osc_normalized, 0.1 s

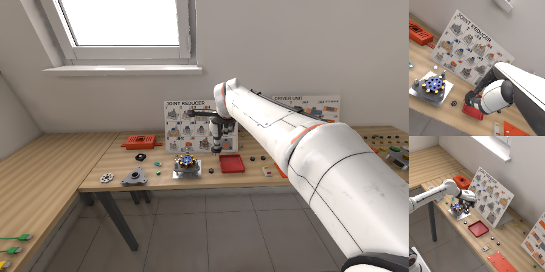R 568 74 184, 0 -1 -100, 100 -5 0, 0, tips 21 52 176, 22 83 178, 9 64 89, -15 60 80, -32 60 72. Base. Camera 29 152 586, 83 -4 -56, -5 -100 0

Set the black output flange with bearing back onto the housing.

[0.017, 0.148, 0.005, -0.002, 0.003, 0.010, 1.00, 0.000, 0.000, 0.000, 0.000, 0.000, 0.000, 0.000, 0.000, 0.000, 0.000, 0.000, 0.000, 0.000, 0.000, 0.000, 0.000, 0.000, 0.000]
